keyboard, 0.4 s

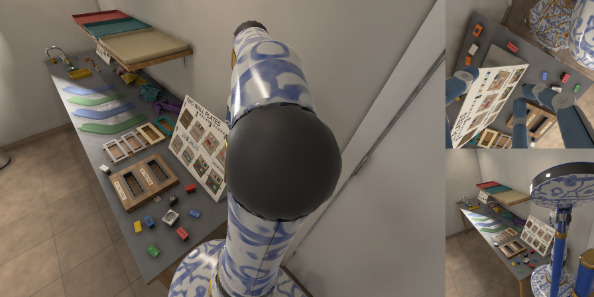R 56 380 440, 0 100 0, -78 0 -62, 42, tips 0 -64 147, 10 6 147, -10 6 147. Base. Head -39 45. Camera 742, 0 70 71, 100 0 0

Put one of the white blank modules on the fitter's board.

> d3 r1 w19 k1 e11 l3 x3
